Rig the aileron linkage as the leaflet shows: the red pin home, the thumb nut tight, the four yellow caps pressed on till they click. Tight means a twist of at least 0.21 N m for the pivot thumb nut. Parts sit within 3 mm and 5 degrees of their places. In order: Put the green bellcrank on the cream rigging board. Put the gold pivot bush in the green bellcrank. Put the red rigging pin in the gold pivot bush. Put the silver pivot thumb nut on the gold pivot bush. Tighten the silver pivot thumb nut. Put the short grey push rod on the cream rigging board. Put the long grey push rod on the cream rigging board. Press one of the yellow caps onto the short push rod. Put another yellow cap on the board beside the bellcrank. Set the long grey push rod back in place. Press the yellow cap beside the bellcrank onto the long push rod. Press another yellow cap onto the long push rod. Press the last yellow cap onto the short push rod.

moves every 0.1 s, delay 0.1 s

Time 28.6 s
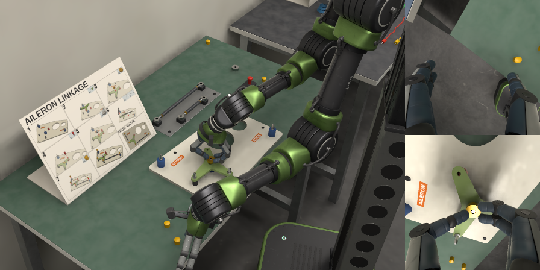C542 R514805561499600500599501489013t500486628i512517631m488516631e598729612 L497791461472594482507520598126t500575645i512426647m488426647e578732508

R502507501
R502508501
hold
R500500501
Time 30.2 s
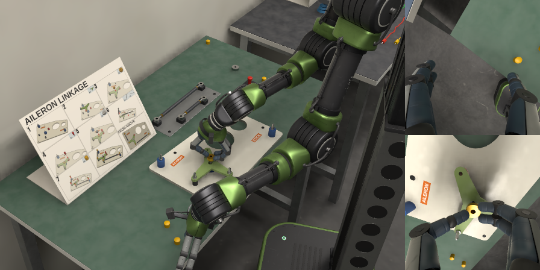C542 R514801561499600501600501490013t500486628i512517630m488516631e599730613 L496791460472594483507520598126t500575645i512426647m488426647e578732508

hold
hold
hold
hold
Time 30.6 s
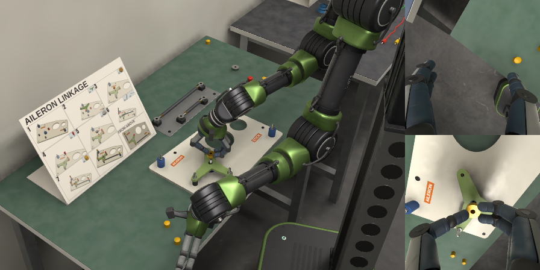C542 R514799562499600501600501490013t500486628i512517630m488516631e600730613 L496791461472594482507520598126t500575645i512426647m488426647e578732508

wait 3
R502500500
hold
hold
R501499501
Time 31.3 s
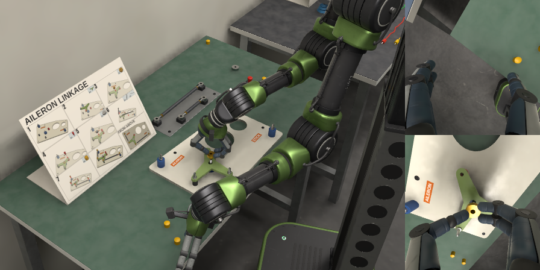C542 R514800562499600501600501490013t500486628i512517630m488516631e600730613 L496791461472594482507520598126t500575645i512426647m488426647e578732508

hold
R501499501
R501501500500500501500
R502502499500500502500
R502504499
R502505500
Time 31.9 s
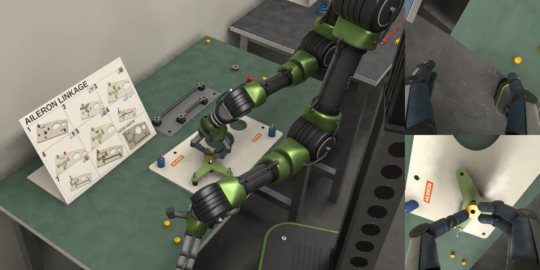C542 R514800561497600501599503490013t500486628i512517630m488516631e600730613 L496791461472594482507520598126t500575645i512426647m488426647e578732508

R501506501
R501507501
R501507501
R501506501
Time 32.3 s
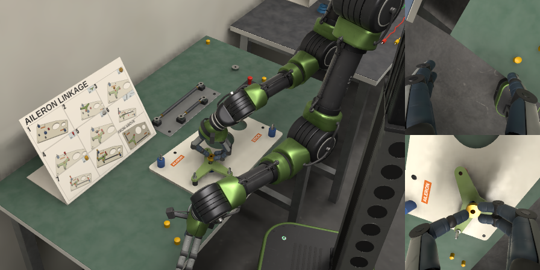C542 R515802561497600501599503490013t500486628i512517630m488516631e600730612 L496791461472594482507520598126t500575645i512426647m488426647e578732508

R501505501
R500503501
R500503501
R500503501
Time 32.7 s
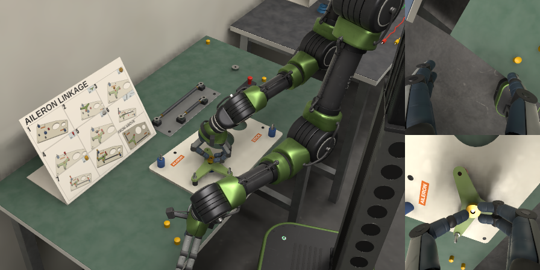C542 R514804561497600501599503490013t500486628i512517630m488516631e599730612 L496791461472594482507520598126t500575645i512426647m488426647e578732508

R501505501
R501506501
R502506501
hold
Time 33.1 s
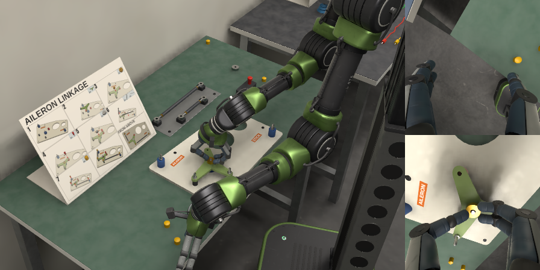C542 R514806561497600501599503490013t500486628i512517630m488516631e599730612 L497791461472594482507520598126t500575645i512426647m488426647e578732508

hold
hold
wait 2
R500498501t500510494i500491495m500491495
R500495501t500502499i500498499m500498499
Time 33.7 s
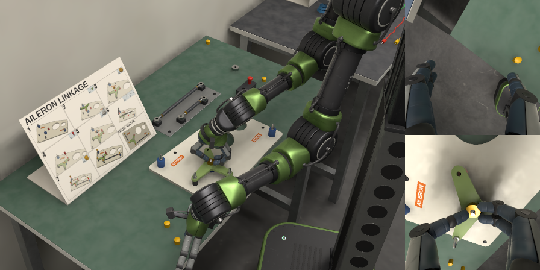C542 R514807561497600501599503490013t500486628i512517630m488516631e599730612 L496791461472594482507520598126t500575645i512426647m488426647e578732508

R500487502499501500500t500499500i500501500m500501500
R502478506498502502500t500497500i500503500m500503500
R508473522494505507500t500496500i500504500m500504500
R516473540491508513500t500491501i500508500m500507500
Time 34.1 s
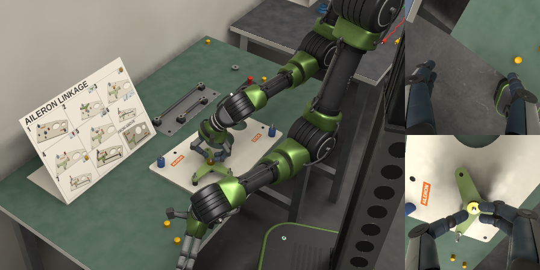C542 R514802562496600500599504489017t500484628i512518630m488518631e600730613 L496791461472594483507520598126t500575645i512426647m488426647e578732508

R524480557487511519500t500486501i500511500m500511500
R527488566486514522500
R529495570488516520500m500506500
R528498571491517515500
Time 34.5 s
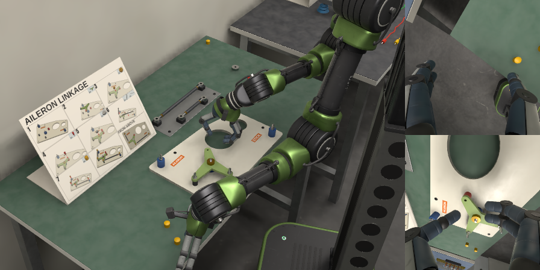C542 R522796584471595487593524471042t500470629i512529631m488529631e626735633 L497791461472594482507520598126t500575645i512426647m488426647e578732508

R526499570495519509500
R525500569497520504500
R525500569499521501500
R526500569500522499500
